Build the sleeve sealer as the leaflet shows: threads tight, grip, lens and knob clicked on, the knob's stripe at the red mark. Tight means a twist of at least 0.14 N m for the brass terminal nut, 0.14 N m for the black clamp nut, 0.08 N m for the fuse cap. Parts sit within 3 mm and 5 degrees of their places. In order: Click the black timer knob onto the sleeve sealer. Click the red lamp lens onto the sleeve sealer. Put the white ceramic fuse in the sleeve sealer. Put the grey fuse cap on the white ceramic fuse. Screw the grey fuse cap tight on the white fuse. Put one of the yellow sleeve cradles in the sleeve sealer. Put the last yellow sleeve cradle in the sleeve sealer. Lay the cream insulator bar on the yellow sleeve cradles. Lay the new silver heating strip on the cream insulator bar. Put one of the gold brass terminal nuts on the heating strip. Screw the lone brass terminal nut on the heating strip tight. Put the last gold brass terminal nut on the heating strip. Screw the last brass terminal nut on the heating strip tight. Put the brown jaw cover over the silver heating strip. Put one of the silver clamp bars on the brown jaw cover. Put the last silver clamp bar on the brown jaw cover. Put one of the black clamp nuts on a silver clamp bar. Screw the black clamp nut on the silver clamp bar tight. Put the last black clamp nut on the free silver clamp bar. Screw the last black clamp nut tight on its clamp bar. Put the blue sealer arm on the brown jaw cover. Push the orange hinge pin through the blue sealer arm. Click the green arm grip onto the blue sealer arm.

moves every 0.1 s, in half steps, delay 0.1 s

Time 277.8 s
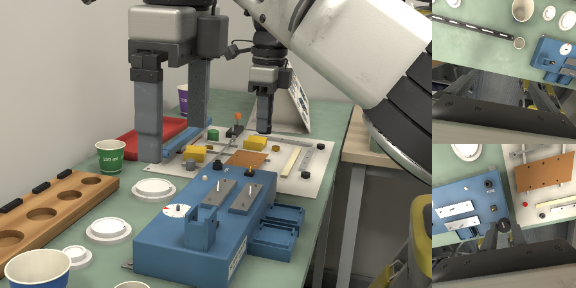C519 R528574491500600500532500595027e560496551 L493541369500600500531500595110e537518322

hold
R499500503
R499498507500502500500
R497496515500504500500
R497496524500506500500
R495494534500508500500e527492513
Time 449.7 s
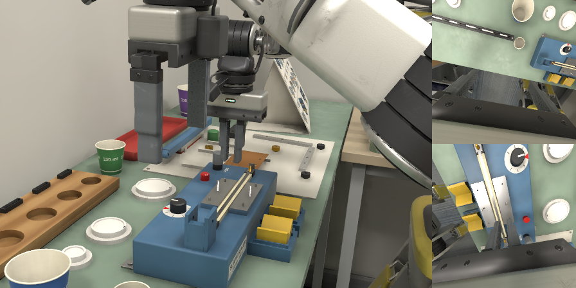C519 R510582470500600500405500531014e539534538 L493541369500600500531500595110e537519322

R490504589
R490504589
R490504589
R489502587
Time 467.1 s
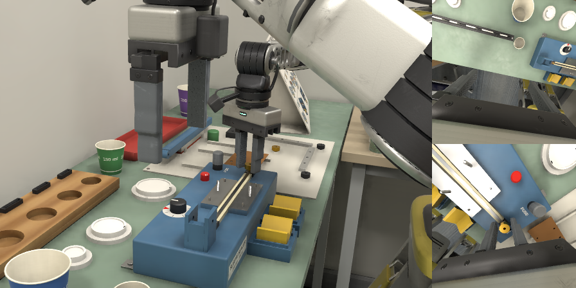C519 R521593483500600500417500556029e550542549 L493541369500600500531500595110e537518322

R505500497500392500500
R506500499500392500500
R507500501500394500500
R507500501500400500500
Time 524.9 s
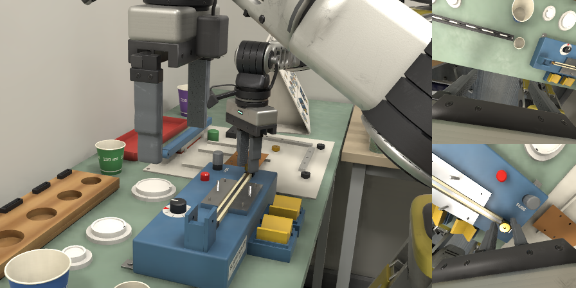C519 R520592484500600499446501584029e551543549 L493541369500600500531500595110e537518322

R503498496500394500500
R504500498500392500500
R506502499500394500500
R506500499500394500500
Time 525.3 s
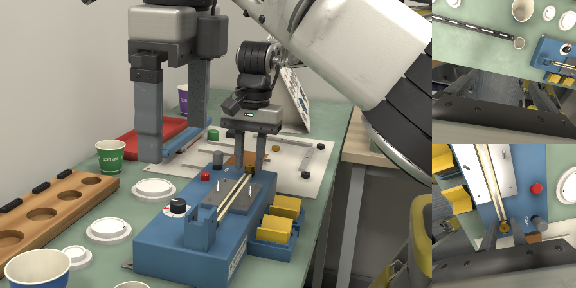C519 R521593483500600500403501524029e550541549 L493541369500600500531500595110e537518322

R507498501500392500500
R507500501500408500500
R503500501500450500500
hold
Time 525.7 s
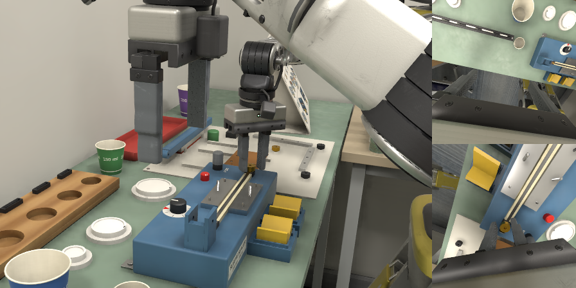C519 R522592483500600500411500455029e550539550 L493541369500600500531500595110e537518322

hold
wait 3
R500502500
hold
hold
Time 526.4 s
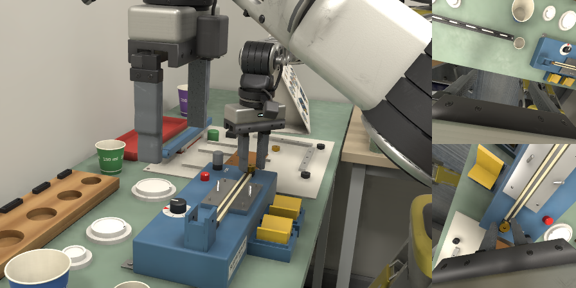C519 R522592483500600500411500455029e550539550 L493541369500600500531500595110e537518322

hold
R500500500500500500490
hold
hold
hold
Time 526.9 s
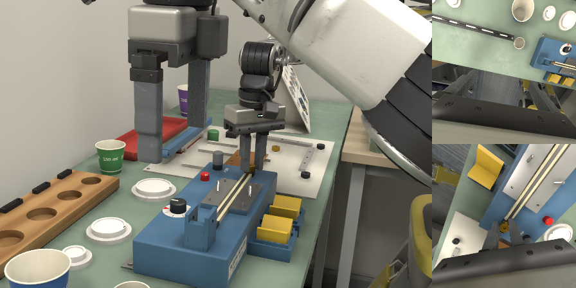C519 R522593483500600500411500455021e550539550 L493541369500600500531500595110e537518322

hold
R500500500500500500497
R500500500500510500500
R499500498500536500500
R497500499500560500500
R497500499500570500500
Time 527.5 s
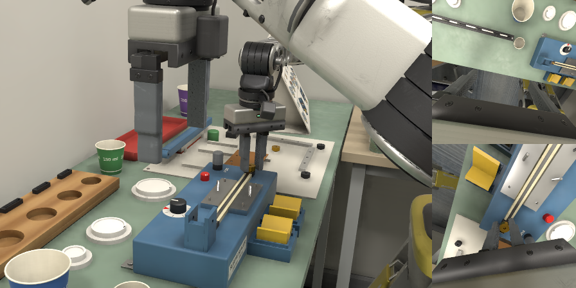C519 R522593483500600500406500465021e550539549 L493541369500600500531500595110e537518322

R497500499500572500500
R497500499500572500500e499500498
R498500501500570500500
R496500502500570500500
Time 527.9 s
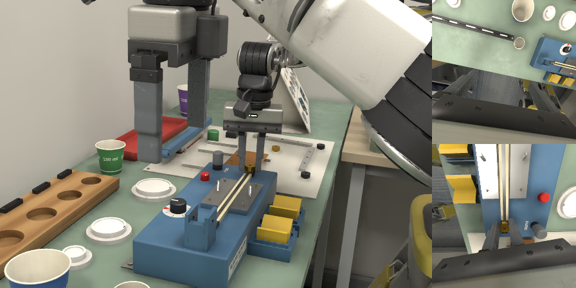C519 R521593483500600500401500517021e550541549 L493541369500600500531500595110e537518322

R496500502500572500500
R496500502500572500500
R499498503500570500500
R499498503500570500500
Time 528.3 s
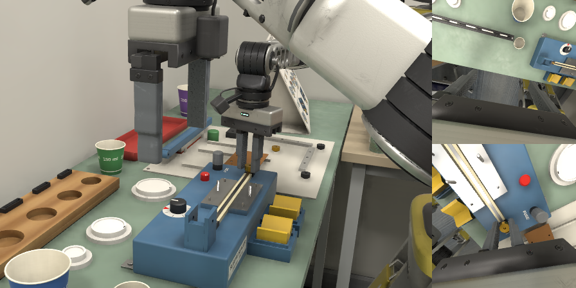C519 R520593483500600500427500569021e551542549 L493541369500600500531500595110e537518322

R499498503500560500500
R500498500500534500500
hold
hold
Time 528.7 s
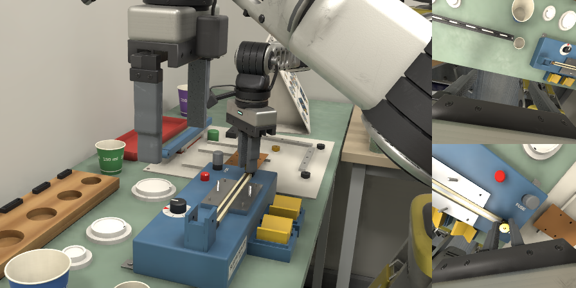C519 R520593484500600500454500589021e551543549 L493541369500600500531500595110e537518322

R502498499500500500508
hold
R500500500
hold
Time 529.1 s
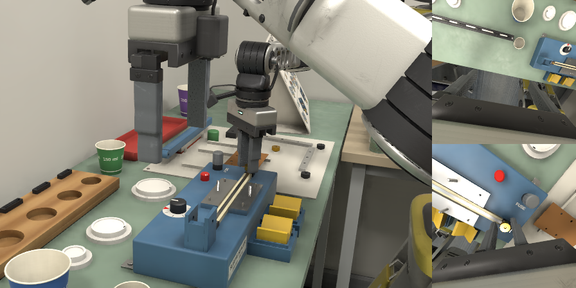C519 R520592484500600500455500589029e551543549 L493541369500600500531500595110e537518322

R500500500500496500500
R502500499500464500500
R503500496500424500500
R504500498500400500500
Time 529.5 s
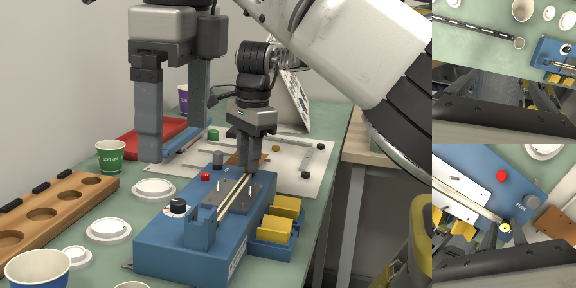C519 R520593484500600500440500580029e551543549 L493541369500600500531500595110e537518322

R504500498500394500500
R504500498500392500500
R506500499500392500500
R507500501500394500500
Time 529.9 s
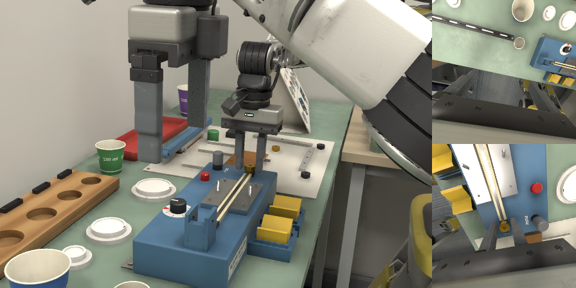C519 R521593483500600500401500514029e550540549 L493541369500600500531500595110e537518322

R507500501500396500500
R504500500500428500500
R500500500500470500500
hold
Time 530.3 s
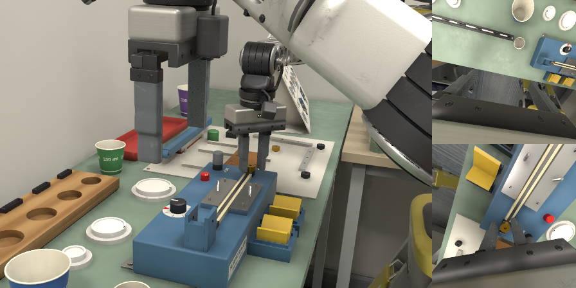C519 R522593483500600500410500457029e550539550 L493541369500600500531500595110e537518322

R500500500
R500500500500500500490
hold
hold
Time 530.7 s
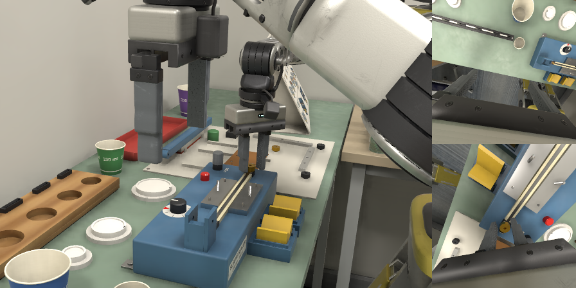C519 R522593483500600500411500454021e550539550 L493541369500600500531500595110e537518322

hold
R500500500502502499497
hold
R500500500500502500500
R500500500500522500500
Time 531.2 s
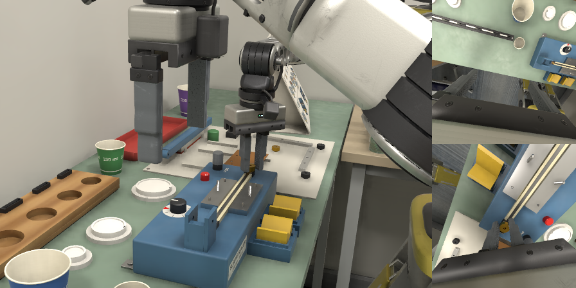C519 R522593483500600501411500455021e550539549 L493541369500600500531500595110e537518322

R497500499500550500500
R497500499500568500500
R496500500500572500500e499502498
R496500500500572500500e499500498
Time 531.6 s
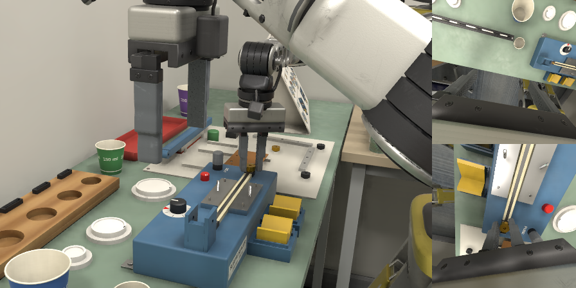C519 R522593483500600500400500490021e550540549 L493541369500600500531500595110e537518322

R496500500500570500500
R496500502500570500500
R496500502500572500500
R496500502500572500500
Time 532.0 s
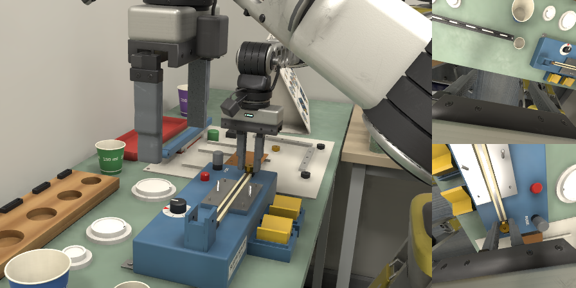C519 R521593483500600500409500541021e550541549 L493541369500600500531500595110e537518322

R497500504500570500500
R502500499500480500500
hold
hold
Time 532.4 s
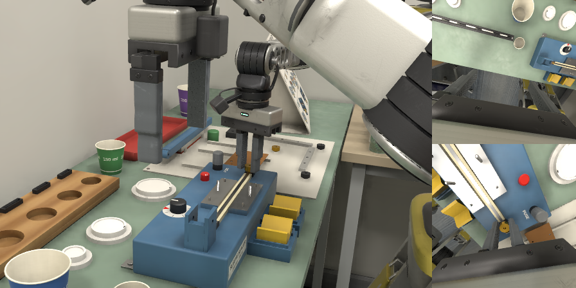C519 R521593483500600500415500553021e550542549 L493541369500600500531500595110e537518322

hold
hold
R500500500500500500490
R500500500500500500490
R500500500500500500490
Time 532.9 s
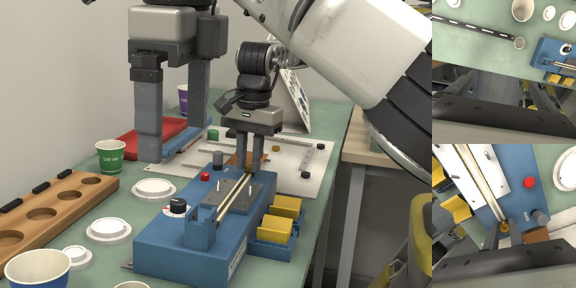C519 R521593483500600500414500551020e550542549 L493541369500600500531500595110e537518322

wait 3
R500500500500502500500
R500498500500504500500
R500500500500508500500
R500500500500508500500
R500500500500506500500
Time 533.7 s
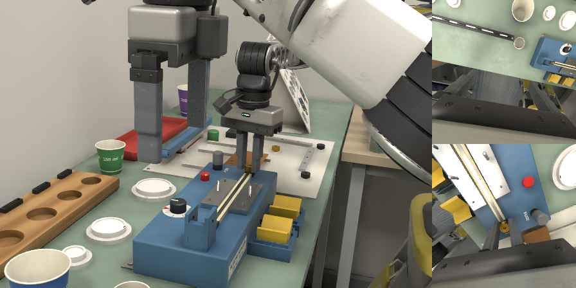C519 R521593483500600500415500553020e550542549 L493541369500600500531500595110e537518322

hold
R500500500500502500500
R500500500500504500500
hold
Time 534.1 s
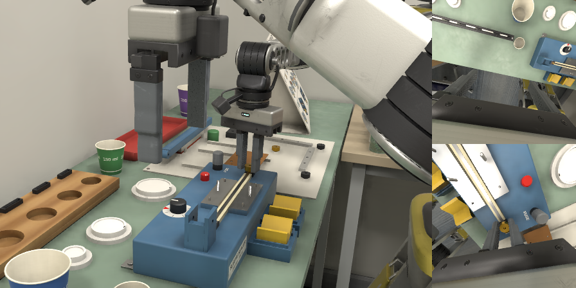C519 R521593483500600500417500556020e550542549 L493541369500600500531500595110e537518322

hold
R500498500500504500500
hold
hold
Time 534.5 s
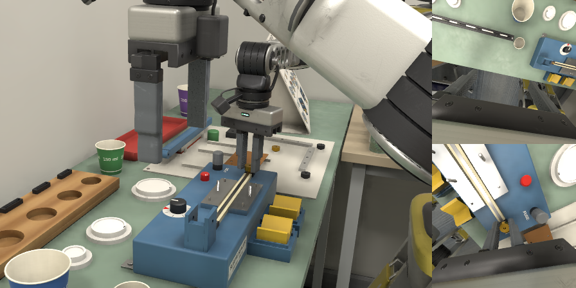C519 R521593483500600500418500557020e550542549 L493541369500600500531500595110e537518322

R500498500500502500500
R500498500500504500500
hold
R500500500500506500500
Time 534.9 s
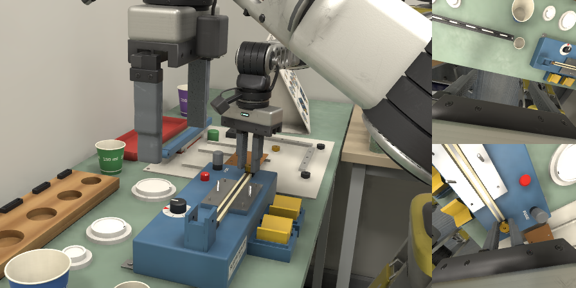C519 R521593483500600500419500559020e550542549 L493541369500600500531500595110e537518322

R500500500500506500500
R500500500500506500500
hold
R500500500500504500500
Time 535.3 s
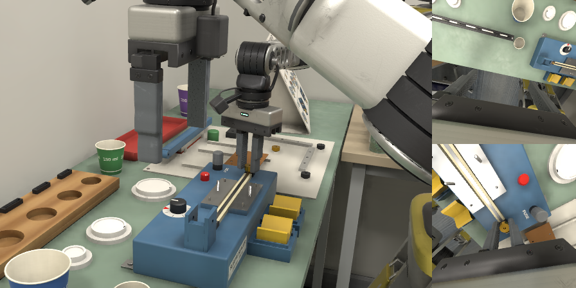C519 R521593483500600500421500561020e550542549 L493541369500600500531500595110e537518322

hold
R500500500500504500500
hold
hold
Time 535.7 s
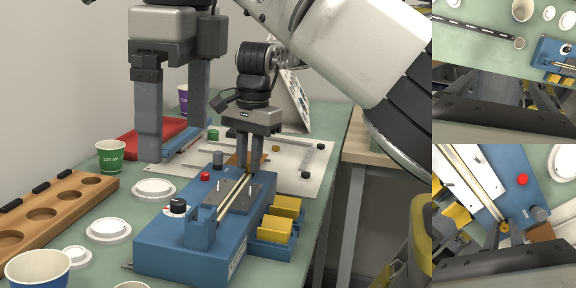C519 R521593483500600500422500563020e550542549 L493541369500600500531500595110e537518322

R500500500500504500500
hold
hold
R500500500500504500500
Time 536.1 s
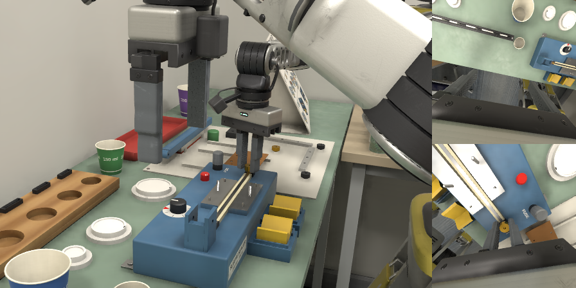C519 R520593483500600500423500564020e550542549 L493541369500600500531500595110e537518322

hold
R500500500500506500500
R500500500500506500500
R500500500500506500500
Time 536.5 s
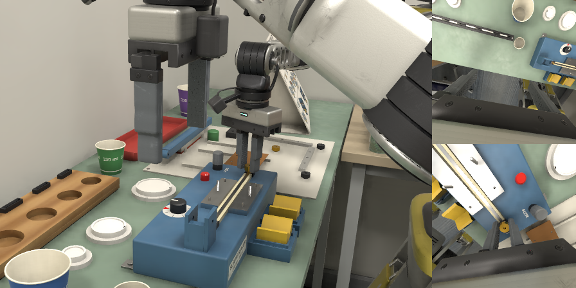C519 R520593483500600500425500566020e550542549 L493541369500600500531500595110e537518322

hold
R500500500500504500500
hold
R500500500500504500500
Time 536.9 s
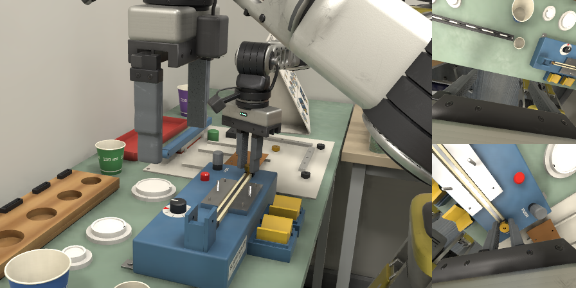C519 R520593483500600500426500568020e550542549 L493541369500600500531500595110e537518322

hold
R500500500500504500500
hold
R500500500500504500500
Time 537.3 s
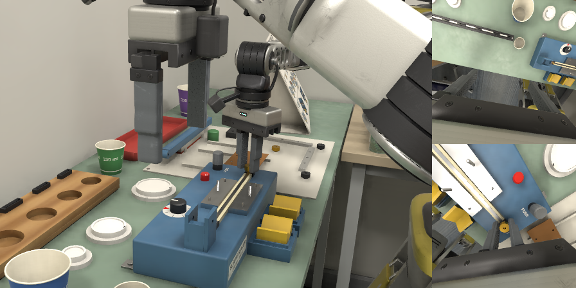C519 R520593483500600500428500569020e551542549 L493541369500600500531500595110e537518322

hold
R500500500500504500500
R500500500500500500500
hold
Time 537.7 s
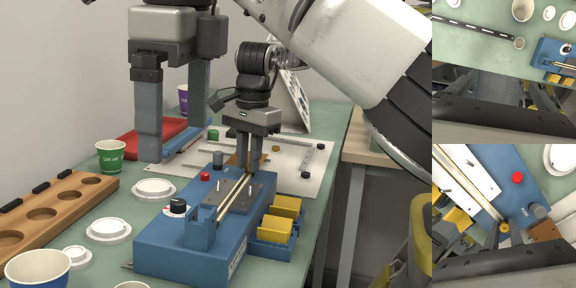C519 R520593483500600500429500570020e551543549 L493541369500600500531500595110e537518322

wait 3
R500500500500498500515
R500500500500498500514
hold
hold
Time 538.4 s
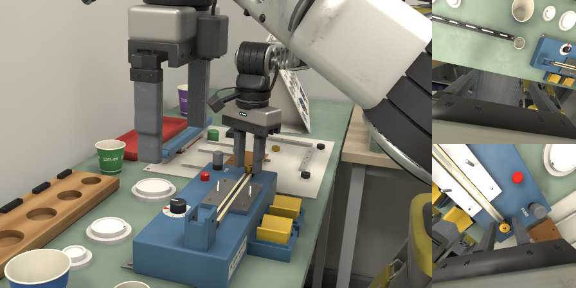C519 R520593483500600500428500569034e551543549 L493541369500600500531500595110e537518322

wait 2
R500492500
R500474500
R504462512
R510460536500498500500
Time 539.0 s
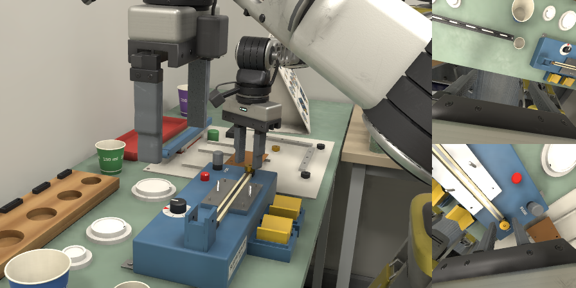C519 R520589484500600500428500569034e550541549 L493541369500600500531500595110e537518322

R517468559500494500500
R522484576500492500500
R526496584500492500500
R529502584500492500500
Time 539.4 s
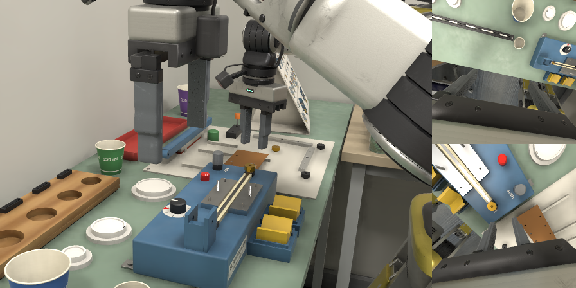C519 R524584497500600500425500566034e559537557 L493541369500600500531500595110e537518322

R526502584500492500500
R523502583502492499500
R524502584502492499500
R524502584500492500500
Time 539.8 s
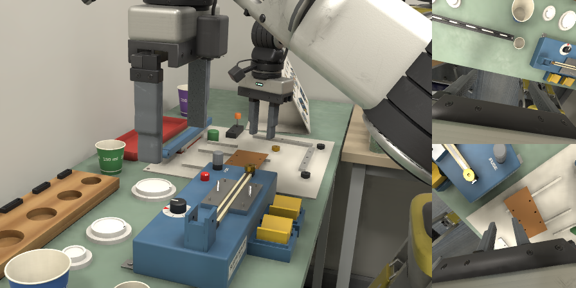C519 R531584517500600500421500561034e582535567 L493541369500600500531500595110e537518322

R522500585500492500500
R522500585500492500500
R523504587500492500500
R525508586500492500500
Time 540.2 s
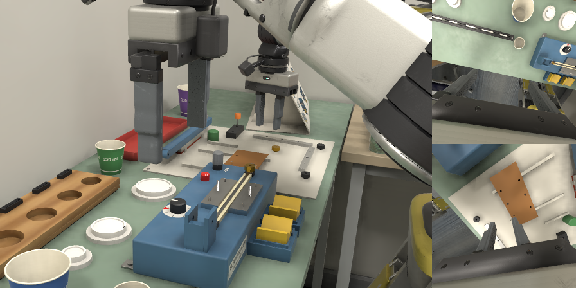C519 R536585535500600500417500556034e599531570 L493541369500600500531500595110e537518322

R527518581502494499500
R526532575
R525542573
R523546574
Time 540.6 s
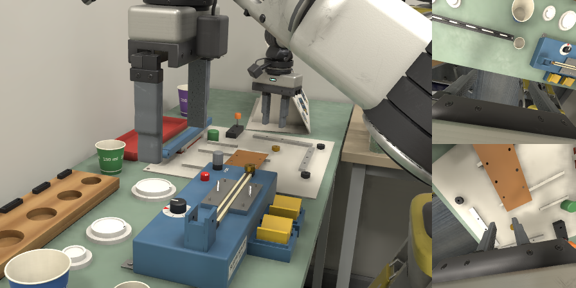C519 R540589550500600500416500554034e609529570 L493541369500600500531500595110e537518322

R520544568
R519542558
R515540542
R509534520
